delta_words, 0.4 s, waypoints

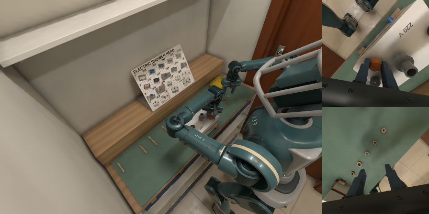R 372 792 804, 0 100 0, 100 0 3, 45. L 214 801 614, 0 100 0, -95 0 31, 27. Base. Camera 936, -9 74 67, 99 13 0

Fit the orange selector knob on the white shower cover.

L down 9 tipaway 0 close 26 B500500500
